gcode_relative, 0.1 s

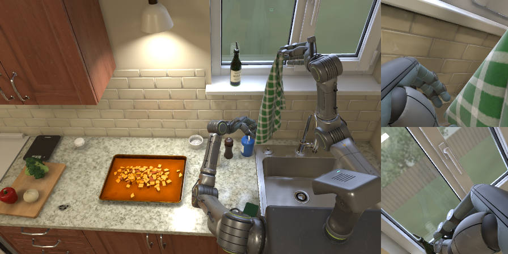R 701 84 1684, 58 74 -34, 78 -62 0, 0, tips 17 45 149, 26 61 150, 4 58 150, -15 58 144, -33 60 130. L 756 140 1189, -11 -80 -59, -99 14 0, 40, tips 18 -26 148, 25 -84 149, 5 -83 149, -15 -84 145, -33 -88 130. Camera -384 311 2292, 73 11 -68, 9 -99 -7

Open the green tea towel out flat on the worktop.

T2 G91 G1 X0.0 Y0.0 Z0.0 A0.0 B0.0 C0.0 S33.3
T2 M100 (thumb) 0.1 -1.6 0.0
T2 M100 (index) 0.0 1.2 0.0
T2 M100 (middle) 0.0 1.5 0.0
T2 M100 (ring) 0.0 1.5 0.0
T2 M100 (little) 0.0 1.6 0.0
